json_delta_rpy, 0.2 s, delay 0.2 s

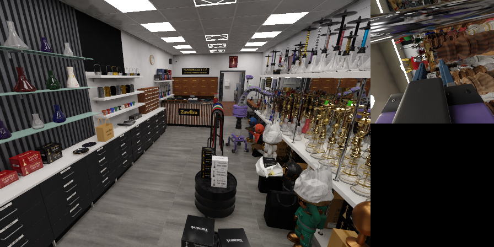R 437 659 576, 51 84 -18, -9 -15 -98, 36. Base. Camera 3791 -1864 1003, -95 12 -27, 13 99 -1

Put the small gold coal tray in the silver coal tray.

{"arm": {"position": {"x": 4.6, "y": 7.7, "z": -2.6}, "rotation": {"roll": 0.1, "pitch": 0.1, "yaw": -0.2}}}
